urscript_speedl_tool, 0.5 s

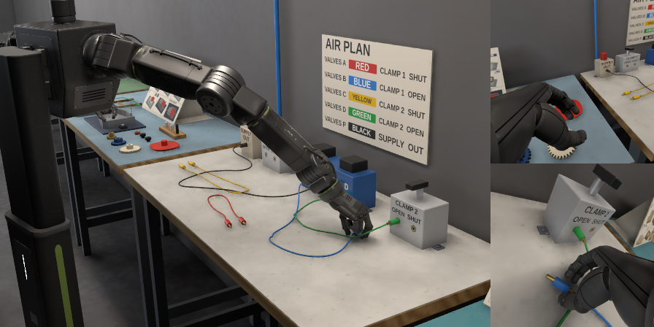R 246 672 1427, 7 99 14, 89 0 -46, 24, tips 12 21 105, 20 58 106, 5 58 105, -8 33 55, -18 33 50. L -522 536 2200, 43 81 -40, -83 17 -53, 24, tips 13 -21 104, 20 -58 105, 6 -58 105, -8 -34 55, -18 -33 50. Base. Camera 688, -1 32 95, 100 5 0

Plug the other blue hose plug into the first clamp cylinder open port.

speedl(in_tool([0.000, 0.000, 0.002, 0.00, 0.00, 0.00]), a=5) # right
rq_move(203) # right
set_thumb([0.000, 0.009, 0.000]) # right
set_index([0.000, -0.010, 0.000]) # right
set_middle([0.000, -0.006, 0.001]) # right
set_ring([0.000, 0.000, 0.000]) # right
set_little([0.000, 0.000, 0.000]) # right
speedl(in_tool([-0.001, 0.000, 0.000, 0.00, 0.00, 0.00]), a=5) # left
rq_move(178) # left
set_thumb([0.000, 0.000, 0.000]) # left
set_index([0.000, 0.000, 0.000]) # left
set_middle([0.000, 0.000, 0.000]) # left
set_ring([0.000, 0.000, 0.000]) # left
set_little([0.000, 0.000, 0.000]) # left
set_base([0.000, 0.000, 0.000])
